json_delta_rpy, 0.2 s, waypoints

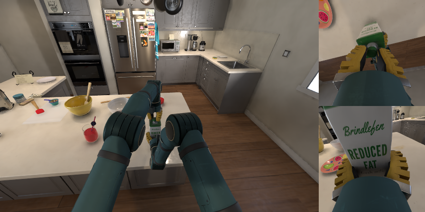R 682 -31 128, 100 0 0, 0 -100 0, 63. L 690 -30 255, 0 0 -100, -43 -90 0, 20. Camera 99 -7 729, 83 -7 -55, -8 -100 0

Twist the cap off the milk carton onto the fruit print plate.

{"right": {"position": {"x": -1.1, "y": -0.1, "z": -0.2}, "rotation": {"roll": 0.1, "pitch": 0.5, "yaw": -0.2}, "grip": 0.94}, "left": {"position": {"x": -0.1, "y": -1.0, "z": 5.0}, "rotation": {"roll": 0.0, "pitch": 0.0, "yaw": -0.7}, "grip": 0.09}}
